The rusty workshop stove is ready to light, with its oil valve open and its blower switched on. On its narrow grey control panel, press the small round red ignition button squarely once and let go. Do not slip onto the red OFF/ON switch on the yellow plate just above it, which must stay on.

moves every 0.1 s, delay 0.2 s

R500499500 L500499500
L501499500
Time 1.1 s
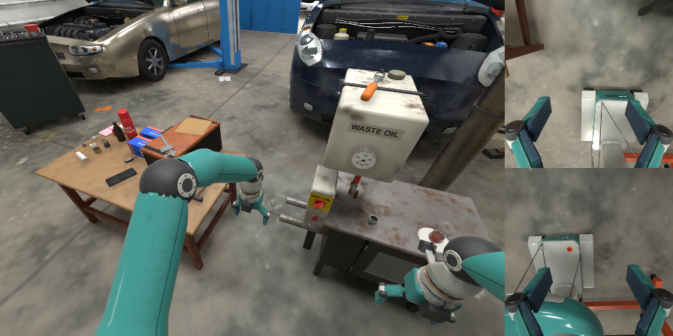C542 R587641288500600500593500463096e583543229 L501666367500600500593500463096e466570316

L504501500500500499500
L510504500501501497500
L516508500502501495500
L523511500503501492500
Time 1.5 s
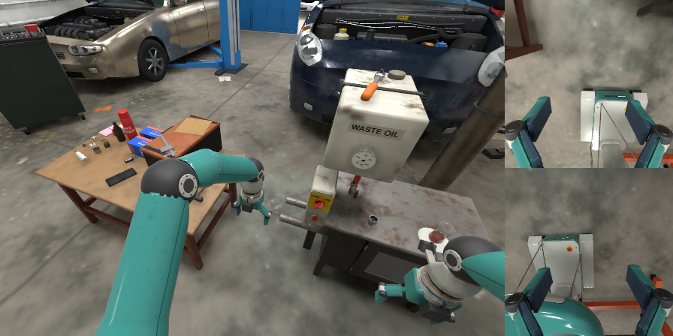C542 R587641288500600500593500463096e583543229 L502666367501600500593499463096e466570316

L529513500503501490500
L535516500504501489500
L539518500505500488500
L542518500506500486500
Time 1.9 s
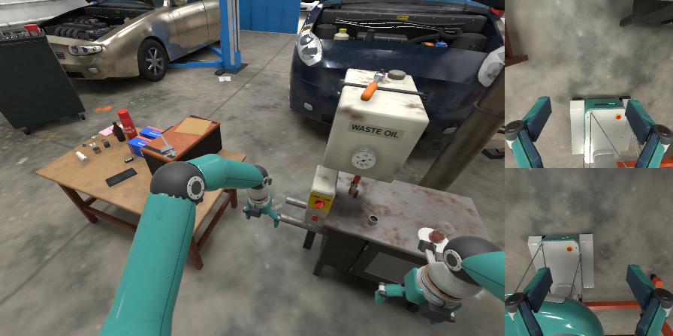C542 R587641288500600500593500463096e583543229 L513672367513599504591489461096e469573317

L545518501507499485500
L546519501508497485500
L545520501508496485500
L542519501509495485500
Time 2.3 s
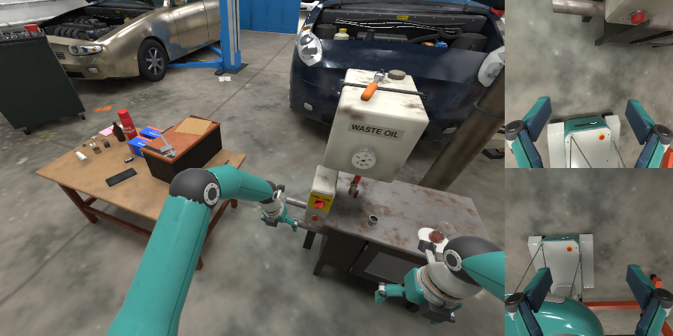C542 R587641288500600500593500463096e583543229 L532681368533594513588475460096e475579319

L538519502511493486500
L533519502512491488500
L528518502513490489500
L521517502514489491500
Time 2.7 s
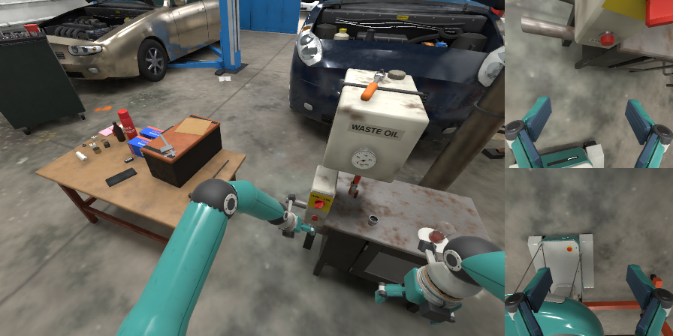C542 R587641288500600500593500463096e583543229 L550690368549582529585462463096e483587321

L513517501514488494500
L505517501515487496500
L499515501517488499500
L498511500519491501500
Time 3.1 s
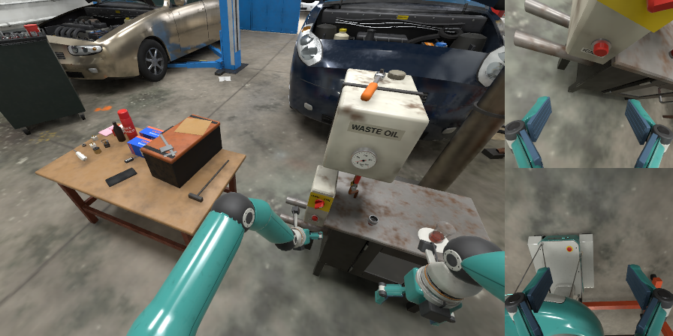C542 R587641288500600500593500463096e583543229 L558698370550568553586459470096e492597321

L499506499522495503500
L501501497523498503500
L502497494523499503500
L501495491522500503500
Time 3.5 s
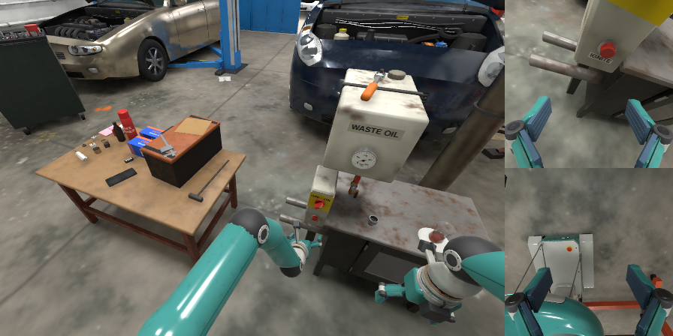C542 R587641288500600500593500463096e583543229 L557703369542550576590470469096e500608319

L500494489520499503500
L499493488519499503500
L499492486517499502500
L498492486515499501500
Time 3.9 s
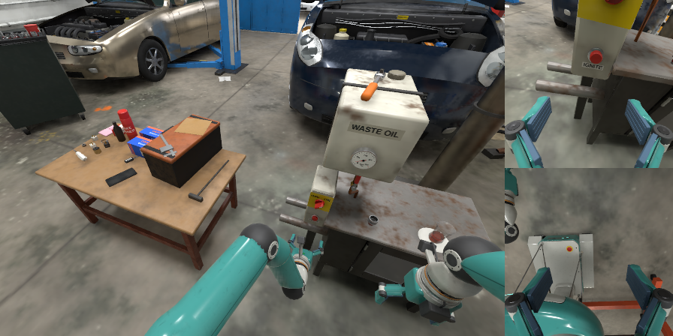C542 R587641288500600500593500463096e583543229 L558701366540526588592485463096e505619315

L497493487513499501500
L497493489511499501500
L498494490509499501500
L499495492507499501500
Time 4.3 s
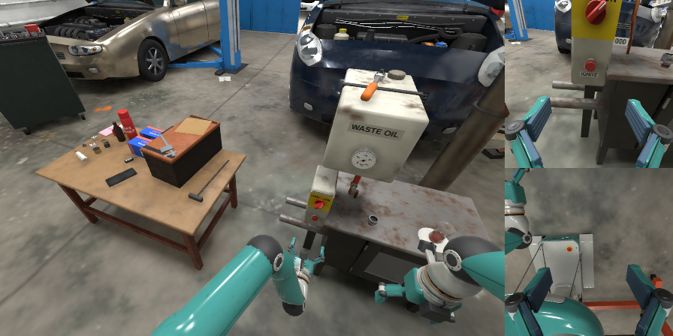C542 R587641288500600500593500463096e583543229 L557699360538508592592496462096e509626312

L499497495504499500500
L499498498
L499499499501500500500
hold
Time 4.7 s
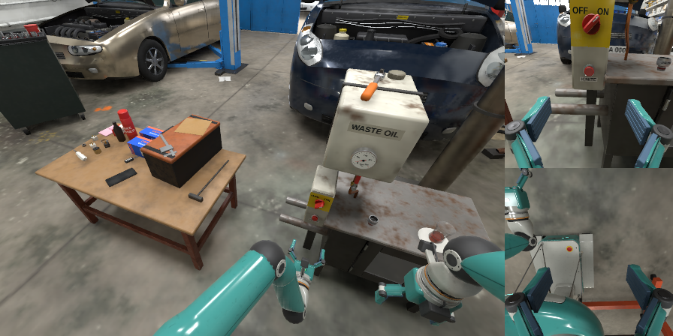C542 R587641288500600500593500463096e583543229 L556697357537500593593500463096e510629310

hold
hold
hold
hold
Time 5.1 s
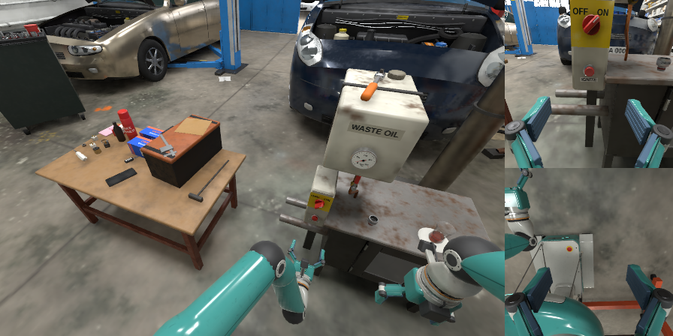C542 R587641288500600500593500463096e583543229 L556697357537500593593500463096e510630310

L500498499
L500497499
hold
hold
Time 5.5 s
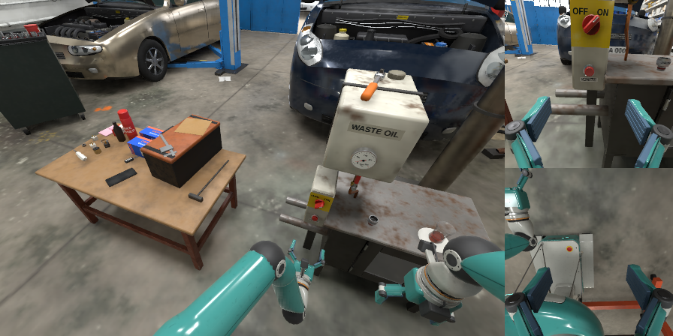C542 R587641288500600500593500463096e583543229 L556697357537500593593500463096e510630310

hold
L501498504500500500460
L503498508500500500460
L505499511500500500460
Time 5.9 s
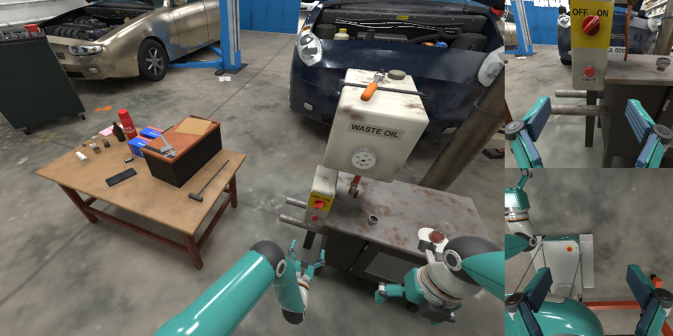C542 R587641288500600500593500463096e583543229 L556697357537500593593500463096e510629310

L507500513500500500460
L507499515500500500460
L507498516500500500460
L506499516500500500460
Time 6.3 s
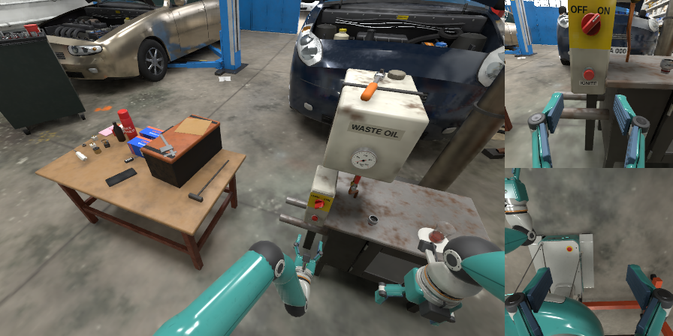C542 R587641288500600500593500463096e583543229 L559697362537500593593500463061e510630311

L506499516500500500461
L506498516
L507498516
L507498515
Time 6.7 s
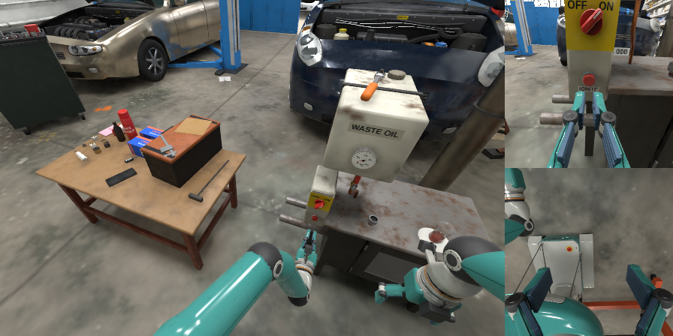C542 R587641288500600500593500463096e583543229 L562697370537499593593500463003e509632311

L506498514
L505498512
L504498509
L502499505
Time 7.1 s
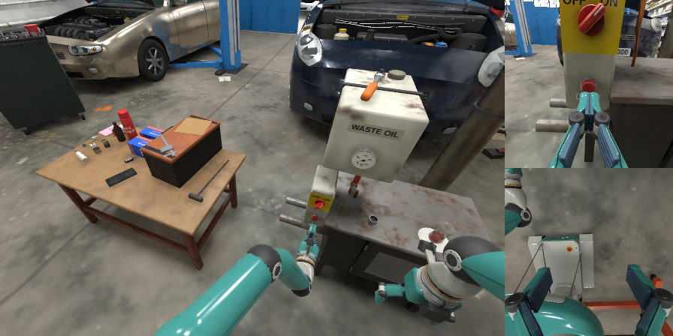C542 R587641288500600500593500463096e583543229 L564697377537500593593500463000e508635311

hold
hold
hold
L501498503
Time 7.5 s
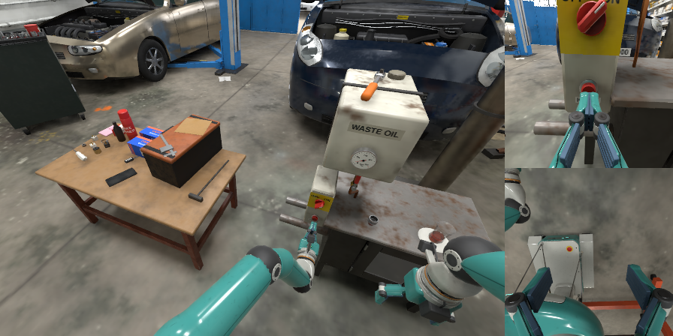C542 R587641288500600500593500463096e583543229 L565697378537500593593500463000e508636310

L503498506
L503499507
L502499506
L502498506
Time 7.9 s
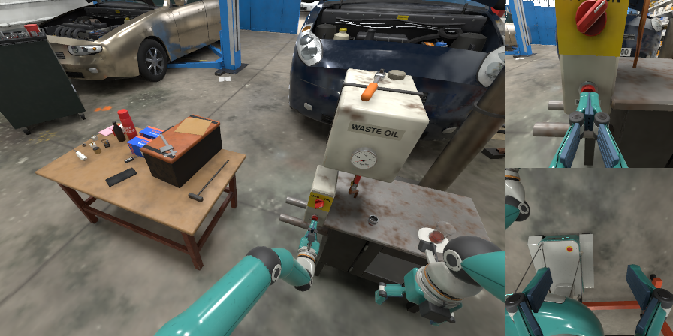C542 R587641288500600500593500463096e583543229 L566697380537500593593500463000e508637310

L502498505
L502499504
L502499504
L501498504
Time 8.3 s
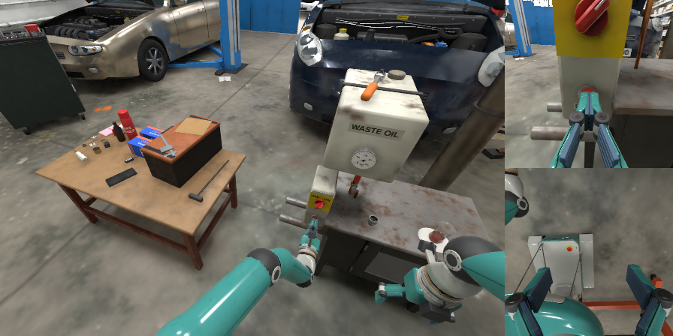C542 R587641288500600500593500463096e583543229 L567697383537500593593500463000e508638310

L501498504
L501498504
L501498504
L501498503
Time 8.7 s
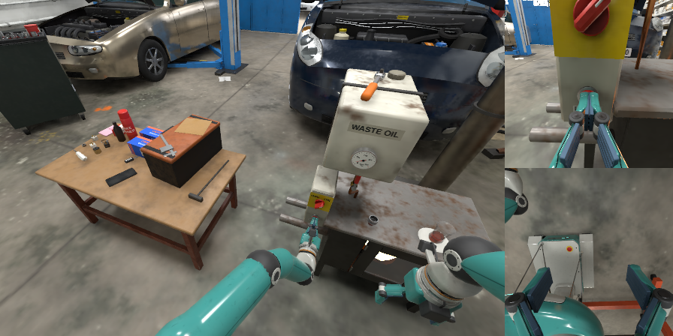C542 R587641288500600500593500463096e583543229 L568697385537500593593500463000e508640310

L501498504
hold
hold
R500499500 L499498498
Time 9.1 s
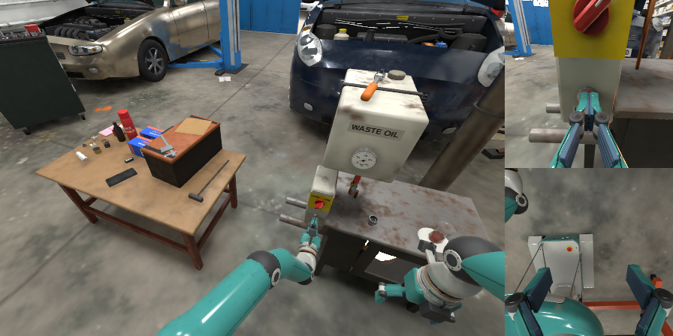C542 R587641288500600500593500463096e583543229 L568697385537500593593500463000e508640310

L496498492
L493498485
L493498482
L496498487
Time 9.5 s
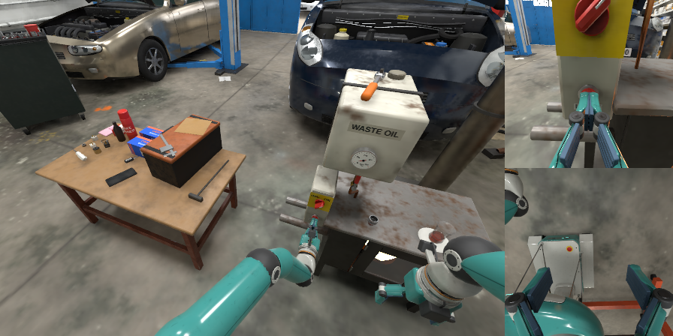C542 R587641288500600500593500463096e583543229 L567697382537500593593500463000e508639310

hold
hold
hold
L497500494500500500540
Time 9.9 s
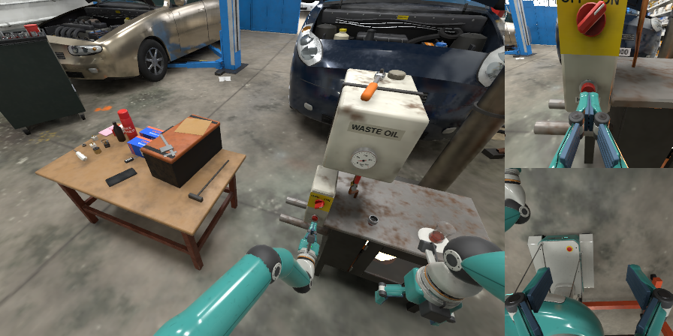C542 R587641288500600500593500463096e583543229 L565697378537500593593500463000e508635311

L494500488500500500540
L493500482500500500540
L493499479500500500540
L493498477500500500540
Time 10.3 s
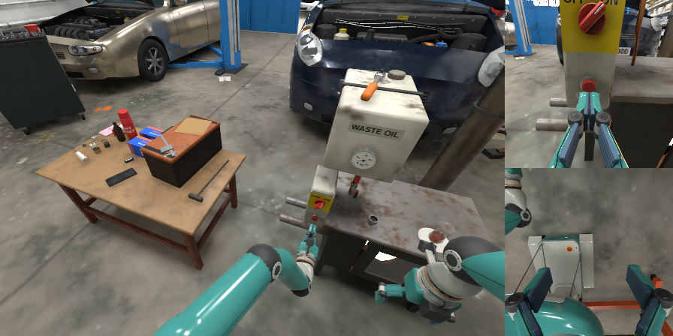C542 R587641288500600500593500463096e583543229 L564697375537500593593500463005e508635311

L492497477500500500540
L492497477500500500540
L493497479501500499540
L494498482501500499531
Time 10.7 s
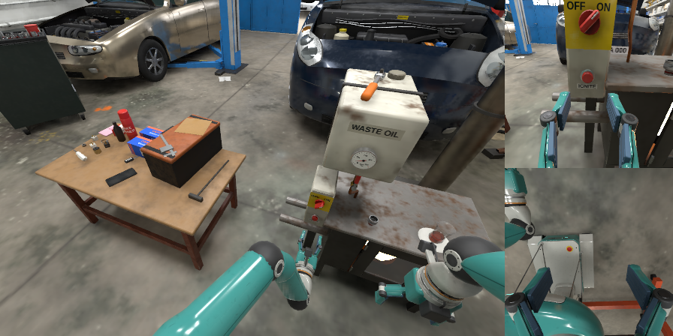C542 R587641288500600500593500463096e583543229 L560697365537501593593500463058e509631311

L494500486
L496499492
hold
hold
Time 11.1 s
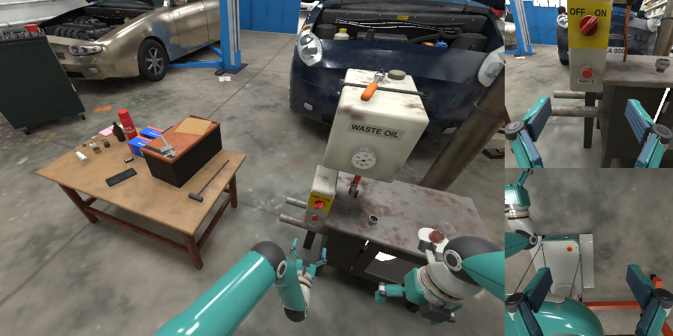C542 R587641288500600500593500463096e583543229 L558697358538500593593500462096e511630310

L500499500
hold
hold
hold
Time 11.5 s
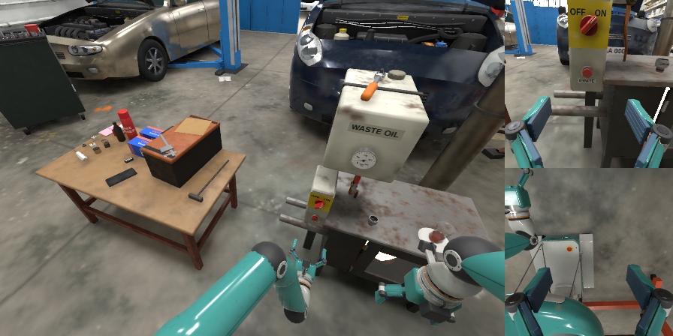C542 R587641288500600500593500463096e583543229 L558697357537500593593500463096e511630310

hold
hold
hold
hold
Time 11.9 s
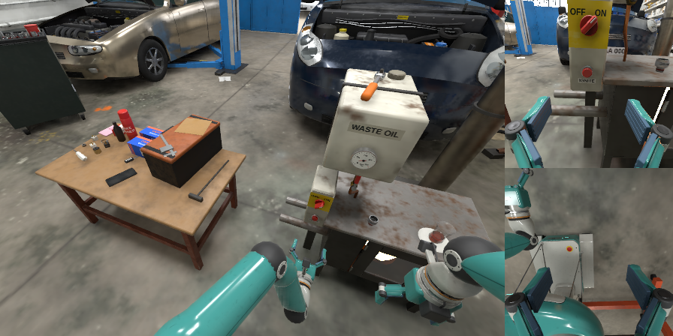C542 R587641288500600500593500463096e583543229 L558697357537500593593500463096e511630310

hold
hold
hold
hold
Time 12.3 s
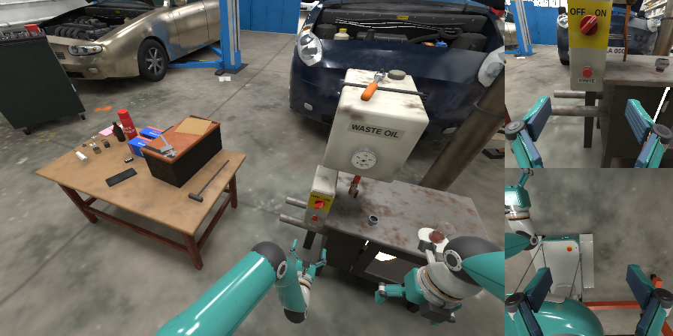C542 R587641288500600500593500463096e583543229 L558697357537500593593500463096e511630310

hold
hold
hold
hold
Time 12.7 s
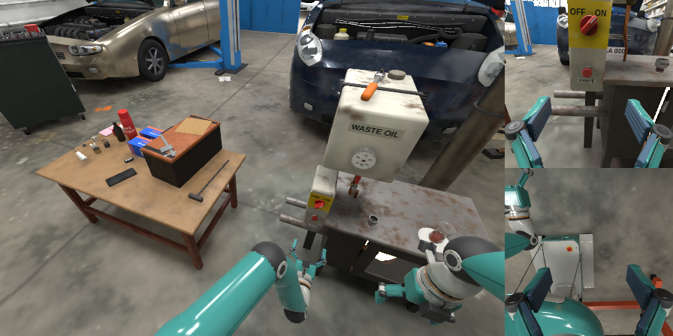C542 R587641288500600500593500463096e583543229 L558697357537500593593500463096e511630310

done
